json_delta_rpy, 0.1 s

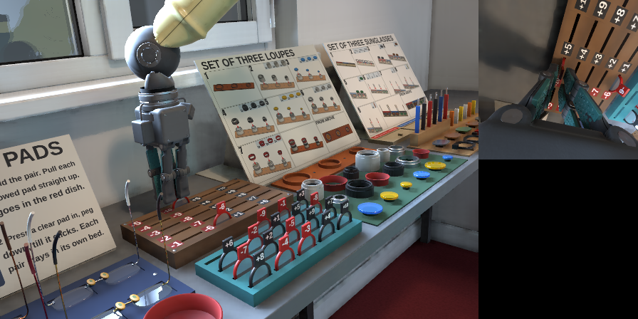R 744 23 37, 0 0 -100, -99 11 0, 13. Camera 198 463 294, 63 -72 -30, -77 -64 -8

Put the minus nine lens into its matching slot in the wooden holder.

{"arm": {"position": {"x": -0.3, "y": 0.4, "z": 2.0}}}
